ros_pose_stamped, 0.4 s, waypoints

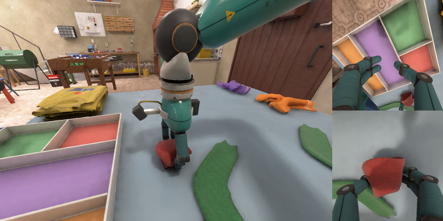R 392 -93 17, 0 0 -100, 100 -4 0, 49, tips 0 -33 145, 12 33 146, -12 33 146. L 420 241 143, 0 0 -100, 87 -50 0, 27, tips 0 23 146, 12 -22 147, -12 -22 147. Base. Head -14 29. Camera 196 -23 243, 85 -22 -48, -25 -97 0
right_pose: {position: {x: 0.3916, y: -0.0931, z: 0.0168}, orientation: {x: -0.720, y: -0.694, z: 0.001, w: 0.000}}
right_gripper: {position: 0.0489}
right_thumb: {thumb_x: 0.0000, thumb_y: -0.0332, thumb_z: 0.1452}
right_index: {index_x: 0.0115, index_y: 0.0331, index_z: 0.1464}
right_middle: {middle_x: -0.0115, middle_y: 0.0326, middle_z: 0.1463}
left_pose: {position: {x: 0.4197, y: 0.2408, z: 0.1426}, orientation: {x: 0.865, y: 0.501, z: -0.002, w: 0.000}}
left_gripper: {position: 0.0274}
left_thumb: {thumb_x: 0.0000, thumb_y: 0.0228, thumb_z: 0.1455}
left_index: {index_x: 0.0115, index_y: -0.0218, index_z: 0.1465}
left_middle: {middle_x: -0.0115, middle_y: -0.0218, middle_z: 0.1466}
base: {forward: 0.0000, left: 0.0000, turn_left: 0.000}
head: {pan: -0.251, tilt: 0.498}

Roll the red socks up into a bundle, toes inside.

right_pose: {position: {x: 0.3915, y: -0.0932, z: 0.0165}, orientation: {x: -0.720, y: -0.694, z: 0.002, w: 0.000}}
right_gripper: {position: 0.0326}
right_thumb: {thumb_x: 0.0000, thumb_y: -0.0237, thumb_z: 0.1445}
right_index: {index_x: 0.0115, index_y: 0.0260, index_z: 0.1460}
right_middle: {middle_x: -0.0115, middle_y: 0.0243, middle_z: 0.1456}
left_pose: {position: {x: 0.4193, y: 0.2408, z: 0.1429}, orientation: {x: 0.869, y: 0.495, z: -0.002, w: -0.001}}
left_thumb: {thumb_x: 0.0000, thumb_y: 0.0220, thumb_z: 0.1455}
left_index: {index_x: 0.0115, index_y: -0.0210, index_z: 0.1464}
left_middle: {middle_x: -0.0115, middle_y: -0.0206, middle_z: 0.1465}
base: {forward: 0.0000, left: -0.0001, turn_left: 0.000}
